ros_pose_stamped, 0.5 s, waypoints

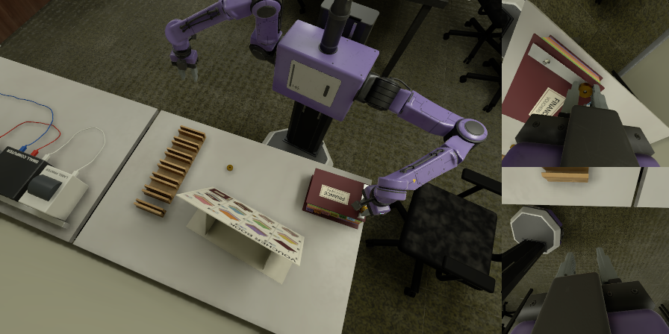R 299 -471 202, 0 0 -100, 37 -93 0, 42. L 414 388 97, 0 0 -100, 76 65 0, 25. Base. Camera 886 173 1048, -38 -22 -90, -52 86 1
right_pose: {position: {x: 0.2991, y: -0.4712, z: 0.2018}, orientation: {x: -0.982, y: -0.189, z: 0.002, w: 0.001}}
right_gripper: {position: 0.0422}
left_pose: {position: {x: 0.4145, y: 0.3876, z: 0.0974}, orientation: {x: 0.421, y: 0.907, z: 0.000, w: 0.001}}
left_gripper: {position: 0.0252}
base: {forward: 0.0000, left: 0.0000, turn_left: 0.000}

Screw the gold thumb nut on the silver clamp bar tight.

right_pose: {position: {x: 0.2993, y: -0.4714, z: 0.2016}, orientation: {x: -0.982, y: -0.189, z: 0.002, w: 0.001}}
left_pose: {position: {x: 0.4146, y: 0.3876, z: 0.0973}, orientation: {x: 0.425, y: 0.905, z: -0.001, w: 0.001}}
left_gripper: {position: 0.0402}
